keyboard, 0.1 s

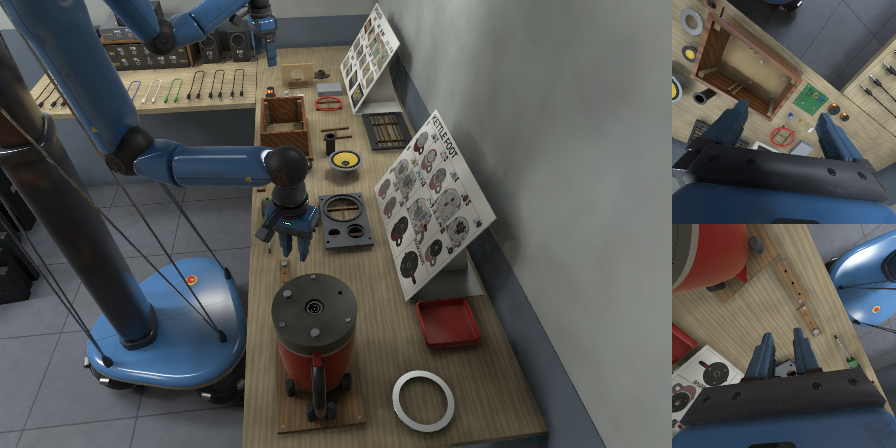R -86 676 598, 0 100 0, -95 0 32, 27. L -227 570 1337, 0 100 0, -52 0 86, 94. Base. Camera 841, 0 70 71, 100 0 0

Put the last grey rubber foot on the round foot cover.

R> a7 f17 w15 q2
